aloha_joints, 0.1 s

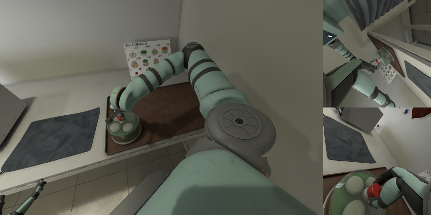R joints 84 61 -88 127 72 -84 117, 429 -132 1135, 1 1 -100, 100 5 1, 33, tips 8 15 104, 17 59 105, 3 61 105. L joints -8 74 -16 126 -37 27 0, 369 225 1140, 90 -38 -21, 39 92 0, 81, tips 13 10 103, 18 -89 104, 3 -90 105. Torso joints 421. Base. Head -44 47. Camera 52 -53 1553, 49 -47 -73, -69 -72 1
[-0.139, 1.292, -0.283, 2.204, -0.644, 0.466, -0.007, 1.00, 0.013, 0.010, 0.103, 0.018, -0.089, 0.104, 0.003, -0.090, 0.105, 1.465, 1.063, -1.534, 2.221, 1.253, -1.474, 2.049, 0.41, 0.008, 0.015, 0.104, 0.017, 0.059, 0.105, 0.003, 0.061, 0.105, 0.421, 0.000, 0.000, 0.000, -0.763, 0.816]

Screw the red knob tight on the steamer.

[-0.141, 1.293, -0.281, 2.205, -0.644, 0.466, -0.007, 1.00, 0.013, 0.010, 0.103, 0.018, -0.089, 0.104, 0.003, -0.089, 0.105, 1.466, 1.063, -1.535, 2.222, 1.254, -1.476, 2.052, 0.55, 0.010, 0.008, 0.104, 0.017, 0.067, 0.105, 0.003, 0.069, 0.105, 0.421, 0.000, 0.000, -0.001, -0.763, 0.815]
